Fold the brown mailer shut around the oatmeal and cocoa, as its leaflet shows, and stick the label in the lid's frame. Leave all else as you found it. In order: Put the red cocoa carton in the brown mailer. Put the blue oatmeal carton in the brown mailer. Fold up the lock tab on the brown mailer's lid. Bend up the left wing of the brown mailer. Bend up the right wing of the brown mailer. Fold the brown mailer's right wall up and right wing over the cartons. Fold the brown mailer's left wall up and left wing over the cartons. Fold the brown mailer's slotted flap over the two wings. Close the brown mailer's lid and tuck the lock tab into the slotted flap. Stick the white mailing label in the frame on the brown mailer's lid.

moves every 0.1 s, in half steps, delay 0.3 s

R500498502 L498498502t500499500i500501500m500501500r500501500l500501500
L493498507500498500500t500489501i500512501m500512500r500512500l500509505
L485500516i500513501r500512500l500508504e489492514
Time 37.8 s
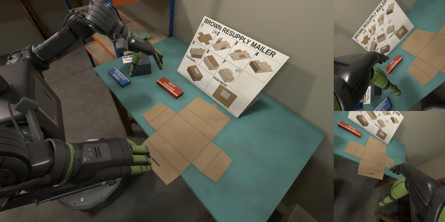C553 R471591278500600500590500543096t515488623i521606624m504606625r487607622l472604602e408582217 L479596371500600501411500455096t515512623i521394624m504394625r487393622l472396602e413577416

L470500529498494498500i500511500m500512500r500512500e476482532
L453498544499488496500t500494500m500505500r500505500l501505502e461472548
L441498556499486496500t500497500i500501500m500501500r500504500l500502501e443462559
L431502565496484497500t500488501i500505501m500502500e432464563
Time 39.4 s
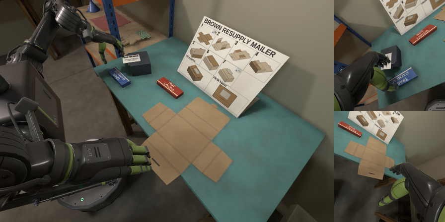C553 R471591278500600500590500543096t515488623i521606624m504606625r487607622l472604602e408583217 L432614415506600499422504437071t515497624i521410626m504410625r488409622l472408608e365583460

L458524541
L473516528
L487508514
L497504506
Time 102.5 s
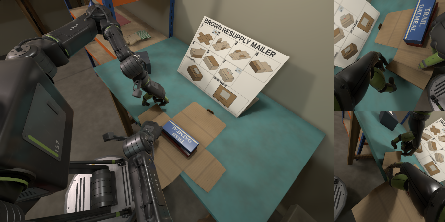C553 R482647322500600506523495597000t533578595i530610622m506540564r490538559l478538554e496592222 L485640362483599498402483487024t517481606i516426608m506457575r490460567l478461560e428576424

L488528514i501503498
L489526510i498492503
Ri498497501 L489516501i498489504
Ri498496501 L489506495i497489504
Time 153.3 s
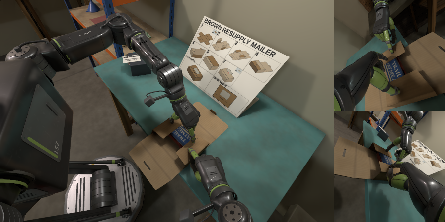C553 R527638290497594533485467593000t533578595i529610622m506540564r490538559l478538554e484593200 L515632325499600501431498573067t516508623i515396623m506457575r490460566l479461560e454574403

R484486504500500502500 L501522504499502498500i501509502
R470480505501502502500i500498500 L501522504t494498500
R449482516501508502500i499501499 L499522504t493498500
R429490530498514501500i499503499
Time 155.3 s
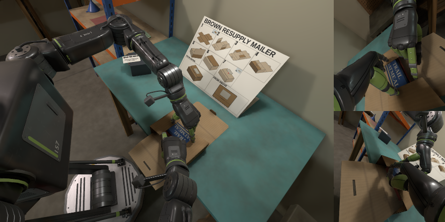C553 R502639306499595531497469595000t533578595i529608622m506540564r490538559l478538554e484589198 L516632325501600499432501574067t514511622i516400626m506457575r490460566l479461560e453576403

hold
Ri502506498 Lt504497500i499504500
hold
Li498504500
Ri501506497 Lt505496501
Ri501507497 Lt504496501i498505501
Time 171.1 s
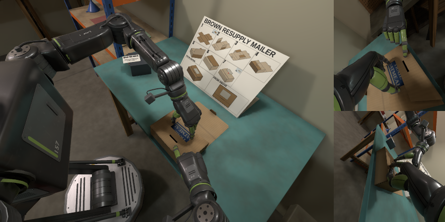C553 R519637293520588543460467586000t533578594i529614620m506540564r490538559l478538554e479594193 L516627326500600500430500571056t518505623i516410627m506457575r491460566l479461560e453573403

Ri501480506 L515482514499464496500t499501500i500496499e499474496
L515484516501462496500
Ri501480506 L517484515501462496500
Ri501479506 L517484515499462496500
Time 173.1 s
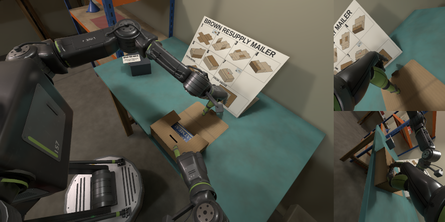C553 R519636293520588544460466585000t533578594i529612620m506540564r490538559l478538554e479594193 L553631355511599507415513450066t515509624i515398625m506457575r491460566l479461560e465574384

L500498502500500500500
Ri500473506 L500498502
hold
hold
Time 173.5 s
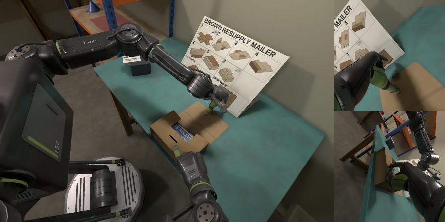C553 R519636293520588544460466585000t533578594i529611621m506540564r490538559l478538554e479594193 L554632356512599507416514448066t515509624i515398625m506457575r491460566l479461560e465575383

Ri499473506
hold
L499500504
Ri499473505
Ri500472505
hold
Lt500498500i500502500
Lt500487500i500512500
Li500512500
Lt500489500i500512500
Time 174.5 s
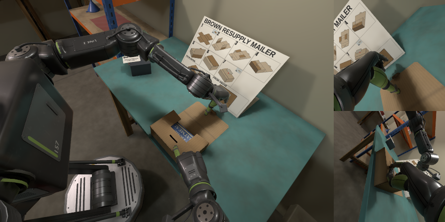C553 R518636293520588544460466585000t533578594i529610621m506540564r490538559l478538554e479594193 L554632357512599507416514448066t515508624i515398625m506457575r491460566l479461560e465575383

Lt500488500i500513500
Lt500487500i500513500
Lt500488500i500512500
Lt500490500i500510500
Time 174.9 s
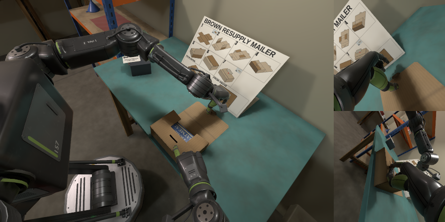C553 R518636293520588544460466585000t533578594i529610621m506540564r490538559l478538554e479594193 L554632356512599507416514448045t516495624i515413625m506457575r491460566l479461560e465575383

Lt500492500i500505500
Lt500498500i500504500
Lt500497500
Ri499472505 Lt500496499i500506499m500500499l500500499
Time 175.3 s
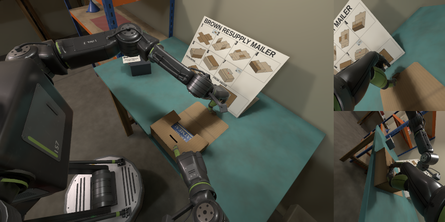C553 R518636293520588544460466585000t533578594i529610621m506540564r490538559l478538554e479594193 L554632356512599507416514448023t515480625i515428625m506457575r491460566l479461560e465575383

Lt500499500i500501500
L501504502t499500500
L501510502
L501520504m500500501
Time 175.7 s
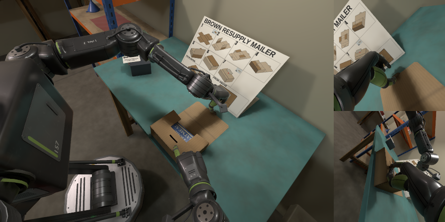C553 R518636293520588544460466585000t533578594i529610621m506540564r490538559l478538554e479594193 L554632356512599507416514448016t516476624i515432625m506457574r491460566l479461560e465575383

L501530506
L501534504
Ri500472505 L500528502
L498522501500498500500
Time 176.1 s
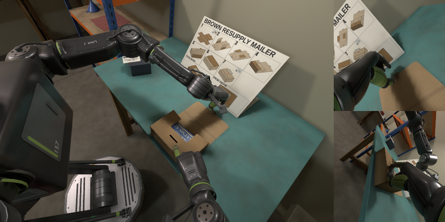C553 R518636293520588544460466585000t533578594i529610621m506540564r490538559l478538554e479594193 L555636357512599507416514448018t515476624i515431625m506457574r491460566l479461559e466577383

L498514501
L500506500
hold
Lt501500500
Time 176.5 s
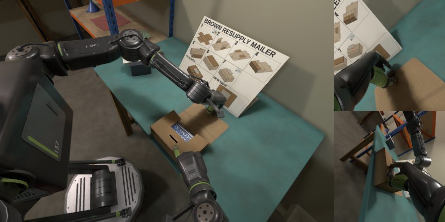C553 R518636293520588544460466585000t533578594i529610621m506540564r490538559l478538554e479594193 L554642357512599507416514447018t515476624i515430625m506457575r491460566l479461559e466580383

hold
Lt501498500i500502500
Lt501495500i500505500
hold
Li500505500
Lt500496500i500505500
Lt500496500i500505500
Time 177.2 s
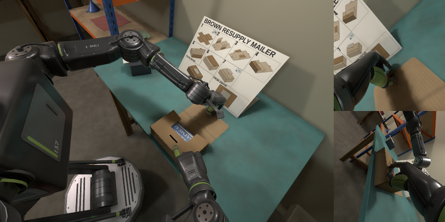C553 R518636293520588544460466585000t533578594i529610621m506540564r490538559l478538554e479594193 L554642357512599507416514447014t515474624i516433626m506457575r491460566l479461559e466580382

Lt500496500i500506500
Lt500496500i500506500
Lt500495500i500506500
Ri500472506 Lt500495500i501506500
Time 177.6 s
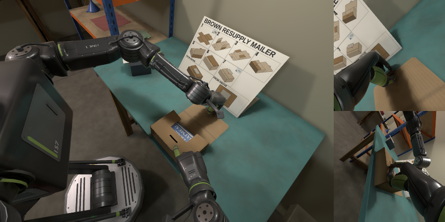C553 R518636293520588544460466585000t533578594i529610621m506540564r490538559l478538554e479594193 L554642357512599507416514447007t515470624i516439626m506457575r491460566l479461559e466580382

Lt500495500
Lt500495500i500501499
Lt500495500
Ri500473505 L498498501500500498500t500495500
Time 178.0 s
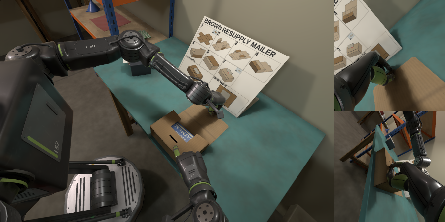C553 R518636293520588544460466585000t533578594i529610622m506540564r490538559l478538554e479594193 L555642357512599507416514447000t515466625i516445626m506457575r491460566l479461559e466580382

L498492501503500495500t500494500
L496482499507500487500t500495498i501506498m500500499
Ri501473505 L493470494511500482500t501492496i502513496m500500497r500500497l500499498e496478507
L490464491514500479500t501488494i503517493l501500497e497474505
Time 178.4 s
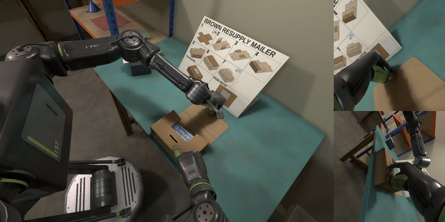C553 R518636293520588544460466585000t533578594i529610622m506540564r490538559l478538554e479594193 L554642357513599508416515447000t515461625i516444626m506457575r491460566l479461559e466580383

Ri501474505 L486464490514500477500i503515494m500500497r500500497l501500497e497478505
L484466488514502477500t501487495m500500497r500500497l501499498
Ri500474504 L484466488516500477500m500500497l500500498
L483466485516500475500m500500497r499500497l500500498
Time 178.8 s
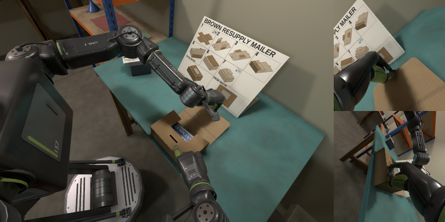C553 R519636293520588544460466585000t533578594i529610622m506540564r490538559l478538554e479594193 L553635356527595517420532449000t515460624i516447625m506457572r491460563l479461557e465575385

L481468485514500475500m500500497r499500497l500500498
L480468483514500477500
L480468483513500481500m500500497r500499497l500499498
L483474485510502484500e502484490
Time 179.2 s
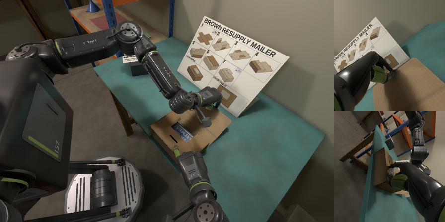C553 R519636293520588544460466585000t533578594i529610621m506540564r490538559l478538554e479594193 L551628354544585528428552454000t516460624i518446625m506456568r490460560l479460554e465573384

L486482488507502489500m500500497l500499498e502488492
Ri499474505 L492490492503500495500
L497496497m500499498r500499499l500499499
hold
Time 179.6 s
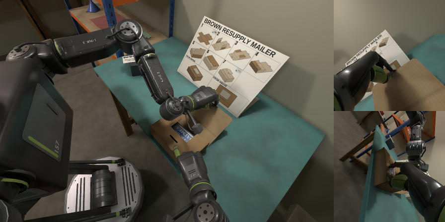C553 R519636293520588544460466585000t533578594i529610621m506540564r490538559l478538554e479594193 L547621351556575534436566460000t516460624i518446625m506456565r490459557l478459552e465571383

hold
Lt500492497i500510496r500499500
Lt500498499i500502499r500500501
Lt500502500i500498500r500501500
Lt500503500i500497500r500501500
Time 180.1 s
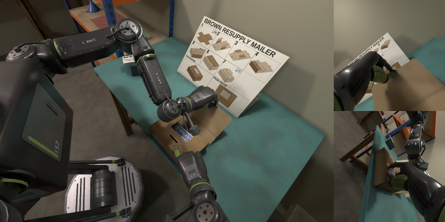C553 R518636293520588544460466585000t533578594i529610621m506540564r490538559l478538554e479594193 L547620351557574535438567460000t516460624i517446625m506455563r490458556l478458551e465571382

Lt500507500i500494500m500501501r500500501l500501501
Lt500518500i499482500m500500504r500500504l500500503
Lt500517500i499483500m500501504r500501504l500501504
Lm500501508r500501506l501503504
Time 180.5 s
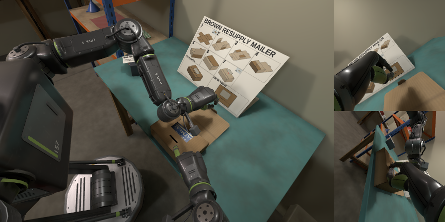C553 R518636293520588544460466585000t533578594i528610621m506540564r490538559l478538554e479594193 L547620351557574535437567460000t516463624i517443625m506456563r490459557l478459551e465571382

Ri501474506 Li499496500m500501507l501502504
Lm500500506r500500504l501501504
hold
Lr500500502
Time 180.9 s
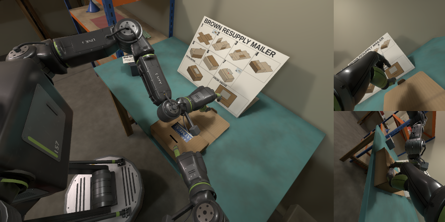C553 R518636293520588544460466585000t533578594i528610621m506540564r490538559l478538554e479594193 L547620351557574535437567460023t515480624i516426625m506457571r490460563l479461556e465571382

L501500502499500504500l500500501
Ri500474505 L507500506495502513500
L514502510489506520500
L518504513486506525500
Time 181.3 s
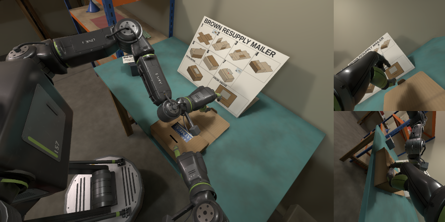C553 R519636293520588544460466585000t533578594i529610622m506540564r490538559l478538554e479594193 L547621351556575535436566460024t515480624i515426625m506457574r490460566l479461559e465571382

L520506511485508529500
L522506512483508529500e493488511
L520506511483508529500
L518506509485508529500
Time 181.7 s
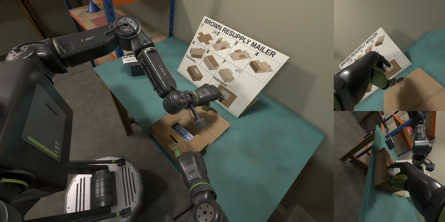C553 R518636293520588544460466585000t533578594i529610622m506540564r490538559l478538554e479594193 L550622352542587525424549458024t515480624i515426625m506457574r490460566l479461559e464570386

Ri501475504 L518510509484506531500
L517514506484506531500
L516516504487508530500
L514516503487508530500
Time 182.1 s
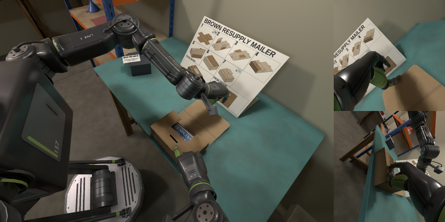C553 R518636293520588544460466585000t533578594i529610622m506540564r490538559l478538554e479594193 L553625354521597512413524457024t515480624i515426625m506457574r490460566l479461559e464569386

L514518503487508530500
L514518503487508530500
L512516503489506528500
L508512502493506521500
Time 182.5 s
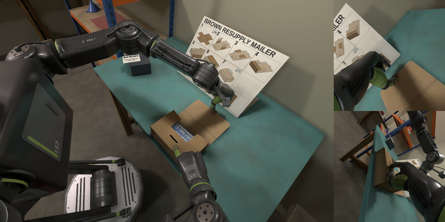C553 R519636293520588544460466585000t533578594i529610621m506540564r490538559l478538554e479594193 L556629354498600500408498461024t515480624i515426625m506457574r490460566l479461559e466573380

L504510501495504513500
Ri501474505
L500500502500500502500
Ri500474506 L499498504500500500500
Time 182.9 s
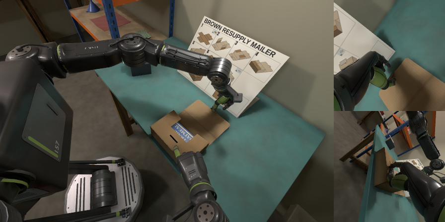C553 R519636293520588544460466585000t533578594i529610621m506540564r490538559l478538554e479594193 L557632353481598493408480466024t515480624i515426625m506457574r490460566l479461559e470578369

L500498502
L500500502
L500508502
L500522502499500504500
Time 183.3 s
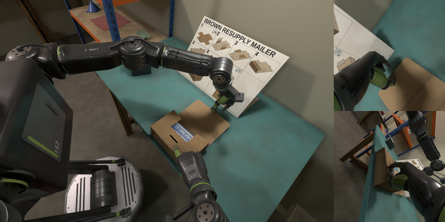C553 R519636293520588544460466585000t533578594i529610621m506540564r490538559l478538554e479594193 L557632353480598493408479466024t515480624i515426625m506457574r490460566l479461559e470578368

L500534502497500505500
L497540497497500505500
L494534499499500504500
L491520494500500502500
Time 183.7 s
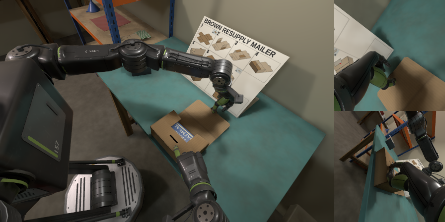C553 R519636293520588544460466585000t533578594i529610621m506540564r490538559l478538554e479594193 L557637353478597492409477467024t515480624i515426625m506457574r490460566l479461559e471581365

Ri500474505 L486508490
L481500487
L481496487e498486524
L484488490
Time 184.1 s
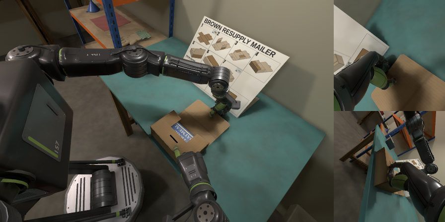C553 R519636293520588544460466585000t533578594i529610621m506540564r490538559l478538554e479594193 L556642352476597491409475467024t515480624i515426625m506457574r490460566l479461559e470583367

L487476493500500498500
L489466495501502496500m500500501
L487456495501504496500
L481452493501506496500
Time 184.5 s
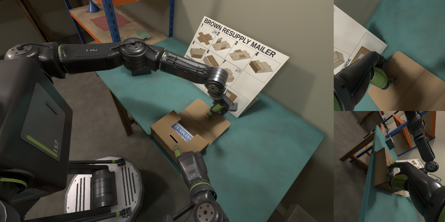C553 R519636293520588544460466585000t533578594i529610621m506540564r490538559l478538554e479593193 L552639349477597492409476466024t515480624i515425625m506457574r490460566l479461559e469580372

L475448492501510496500i500503500
L469448492500512498500i500504500m500499500e486462532
L463448491500512500500
L458448488500512500500i501506500
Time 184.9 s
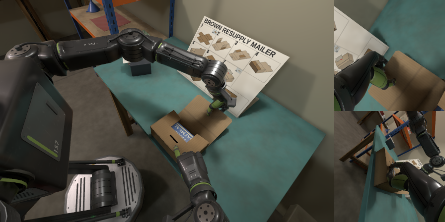C553 R519636293520588544460466585000t533578594i529610621m506540564r490538559l478538554e479593193 L549629347480598494407479471025t515480624i515423626m506457574r490460566l479461559e467574379

Ri500474504 L455450483498514501500i501507500
L451454480498518501500i501508499
L446462478500518502500i501509499
R501524496489502493500 L443468473500518502500i501510499m500500501
